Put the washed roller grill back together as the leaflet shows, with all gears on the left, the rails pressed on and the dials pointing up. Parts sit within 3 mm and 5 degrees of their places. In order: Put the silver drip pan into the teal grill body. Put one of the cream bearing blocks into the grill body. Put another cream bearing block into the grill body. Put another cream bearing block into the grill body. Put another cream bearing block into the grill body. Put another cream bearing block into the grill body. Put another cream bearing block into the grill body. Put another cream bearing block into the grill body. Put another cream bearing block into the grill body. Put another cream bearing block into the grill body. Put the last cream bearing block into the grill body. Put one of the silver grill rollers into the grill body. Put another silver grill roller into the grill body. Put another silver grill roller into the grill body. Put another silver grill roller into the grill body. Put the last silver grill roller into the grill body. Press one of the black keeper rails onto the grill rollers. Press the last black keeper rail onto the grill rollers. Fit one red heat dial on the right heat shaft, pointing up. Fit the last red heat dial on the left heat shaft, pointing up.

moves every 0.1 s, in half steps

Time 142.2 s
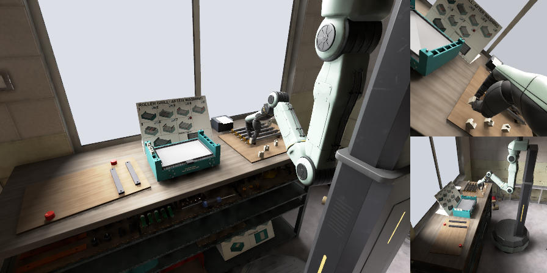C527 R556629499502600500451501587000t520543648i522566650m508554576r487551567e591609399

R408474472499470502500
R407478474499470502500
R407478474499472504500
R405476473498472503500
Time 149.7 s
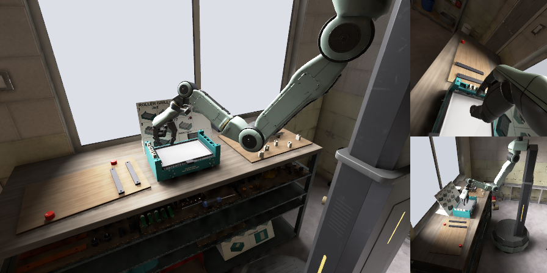C527 R454619470504600504400504491017t519531648i520582650m508553589r487549579e545594433

R590500531500532500500
R592502535498530499500
R596502536500530497500
R599502535501532498500
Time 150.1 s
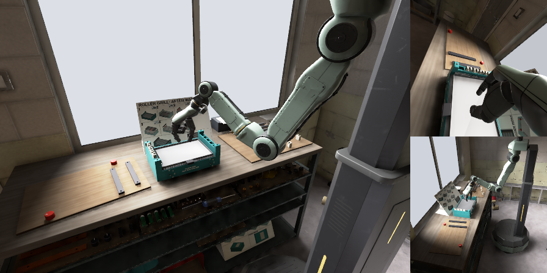C527 R474619478504600503401503515017t519531648i520582650m508553589r487549579e559601429

R598502533500532500500
R596502533500530500500
R593500533500530497500
R592500535500530497500
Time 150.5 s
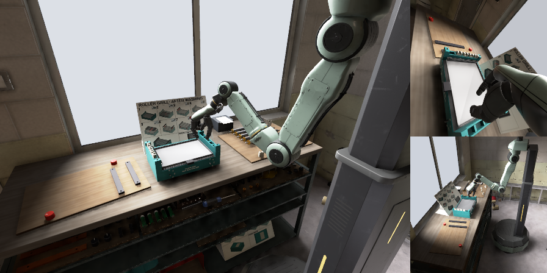C527 R495619485503600501408503538017t519531648i520582650m508553589r487549579e572605424

R590502536500532500500
R589504535500532500500
R590508534501530498500
R594512532501530498500
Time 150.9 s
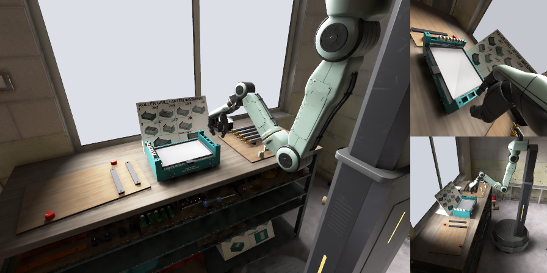C527 R516620493503600501419502559017t519531648i520582650m508553589r487549579e580608419

R594516532501530498500
R593518531500530500500
R590520531500530500500
R588522532501530498500
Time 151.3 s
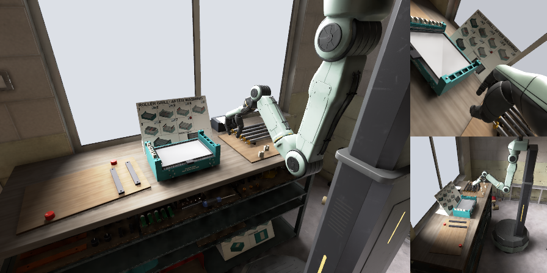C527 R536624501501600500435501576017t519531648i520582650m508553589r487549579e587609412

R590522534501530498500
R590524534501530498500
R588526532501530498500
R588526530500530500500
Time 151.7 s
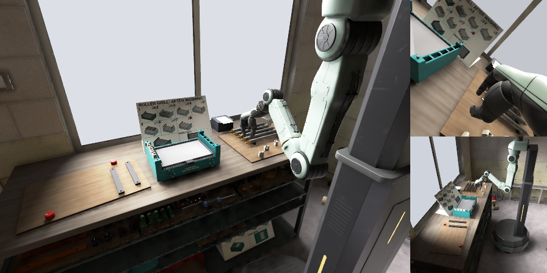C527 R556629508501600500454501589017t519531648i520582650m508553589r487549579e590609408

R593526531500530500500
R594526532501530498500
R591528532501532498500
R584530532501530498500
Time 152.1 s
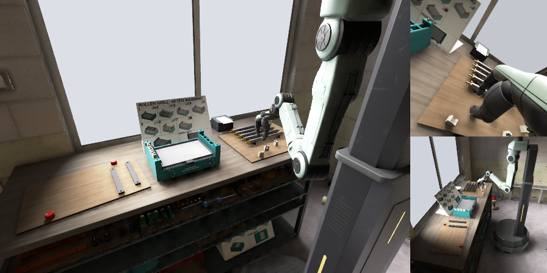C527 R576635515500600499476501597017t519531648i520582650m508553589r487549579e591609407

R562538525501520498500
R537544514501512498500
R521538506
R512528501501504498500
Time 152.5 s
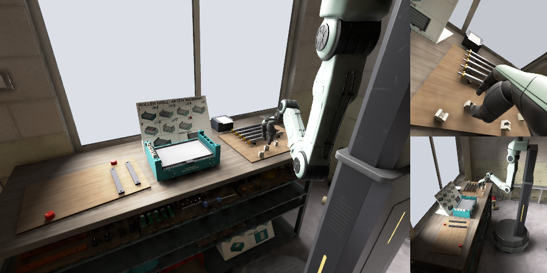C527 R584643518500600499483500599017t519531648i520582650m508553589r487549579e591609406

R504516501
R502504501
hold
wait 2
R500506500
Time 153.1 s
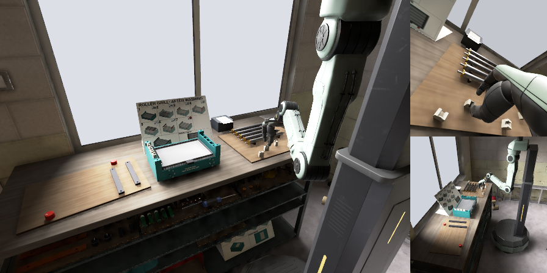C527 R585644518500600500484500599017t519531648i520582650m508553589r487549579e591609405

R501514498500498500500
R501520498500496500500
R503524500
R501524498
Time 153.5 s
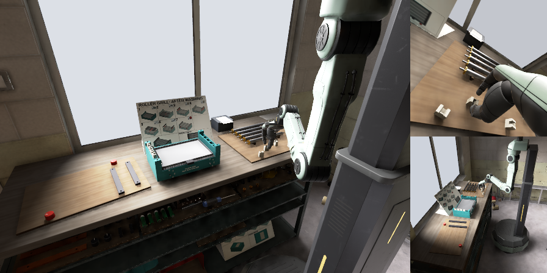C527 R585649518500600500483500598017t519531648i520582650m508553589r487549579e591609404

R498522499
R500516500
R500512500
hold
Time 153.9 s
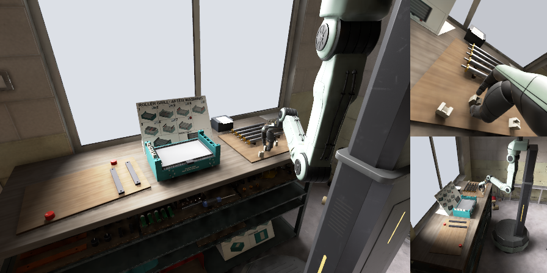C527 R585653518500600500483500598017t519531648i520582650m508553589r487549579e591609403

hold
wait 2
Ri500498500
Rt500503500i500495500
hold
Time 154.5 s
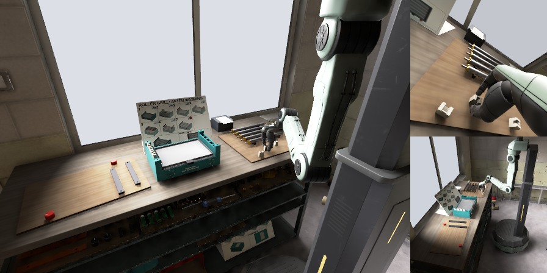C527 R585652518500600500483500598014t519532648i520578650m508553589r487549579e591609403

Rt500503501i501495500
Rt500503501i501495500
Rt500504500i501495500
Rt500506500i500495500
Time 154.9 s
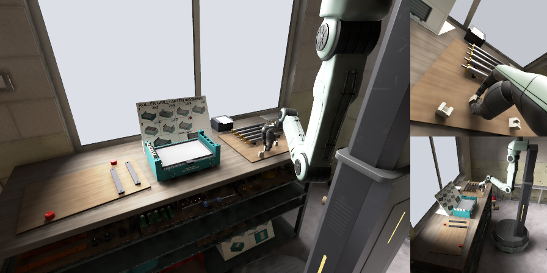C527 R585652518500600500483500598007t520536649i522572650m508553589r487549579e591609403

Rt500505500i500495500
Rt500505500i500495500
Rt500501500i500498500
Rt500504498i501496498m500500499
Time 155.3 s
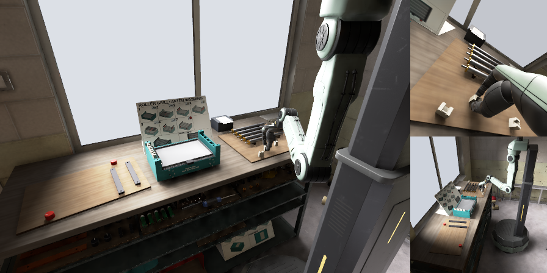C527 R585652518500600500483500598003t520539649i521569651m508553589r487549579e591609403

Rt500508497i501492497m500500496r500500497
Rt501510497i502492497
Rm500500496r500500496
Rm500500496r500500497
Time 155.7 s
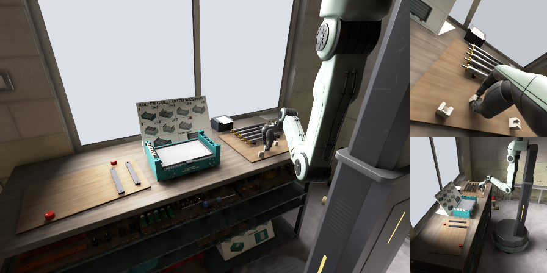C527 R585652518500600500483500598001t519540648i522568650m508553584r487549575e591609403

Rm500500496r500500497
Rm500500496r500500497
Ri500492498m500500496r500501497
R500494500m500500496r500501497
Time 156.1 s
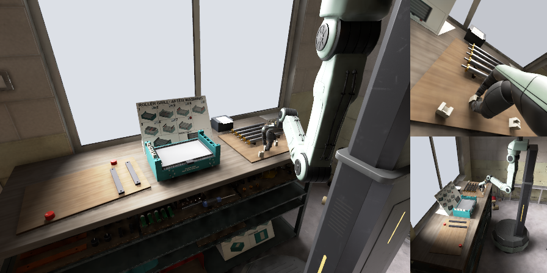C527 R585652518500600500483500598001t519540648i522569650m508553579r487549571e591609403

R500486500
R499476502500498500500m500501498r500501497
R496466502500494500500
R493452500500490500500
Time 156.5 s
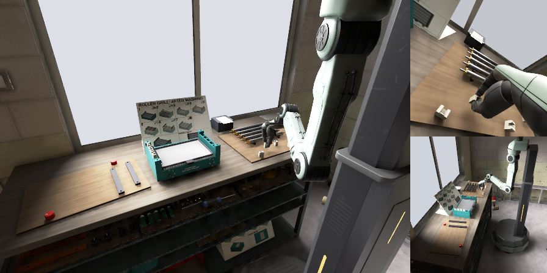C527 R584646518500600500480500598002t519540648i522568650m508554576r487550568e591609405

R484444495498486499500m500500499r500501499
R459450484498480499500
R434460475500476500500
R420468469499474502500
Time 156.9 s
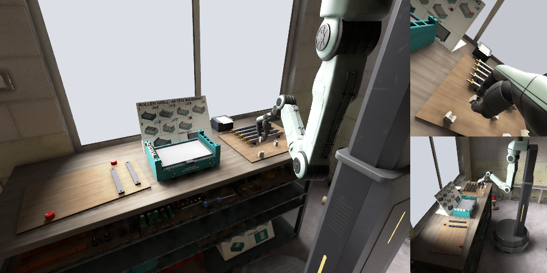C527 R573635514501600500464500593002t519540648i522568650m508554576r487551567e591609406

R414472467499474502500
R414474464499474502500
R417474464499472502500
R418474465499472502500
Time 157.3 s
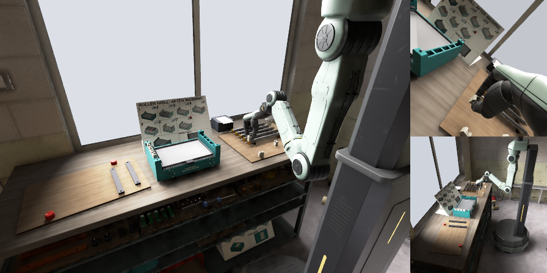C527 R555629505501600500446500584002t519540648i522568650m508554576r487551567e590609406

R417472467499474502500
R414472467499474502500
R414472467499472502500
R414474464499472502500
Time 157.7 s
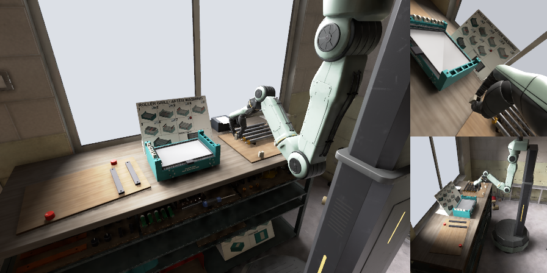C527 R536623498501600501430500571002t519540648i522568650m508554576r487551567e588609410

R414476462499474502500
R415482463499474502500t502508498i501492497
R418488462499472502500
R420492464498472503500
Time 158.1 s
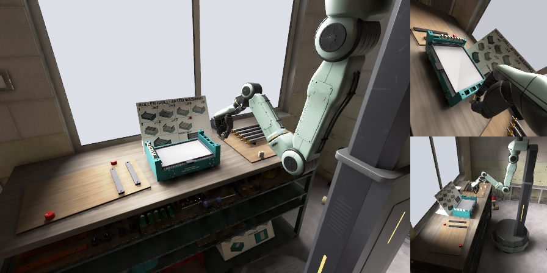C527 R517619489502600501417501555002t520540648i522568650m508554576r487551567e584609414

R421494465498474503500
R419496468499474502500
R419500468499472502500
R419502468499472502500
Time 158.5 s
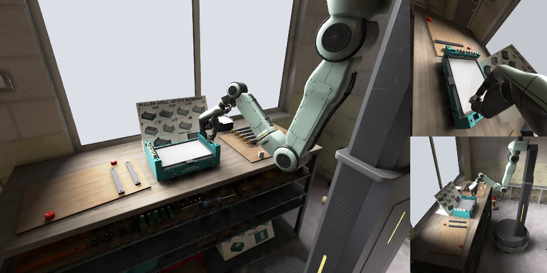C527 R499619481501600500407501537002t520540649i522568650m508554576r487551567e578607419

R419504468499472502500
R422502468499474502500
R423500469500474503500
R422502470500472503500
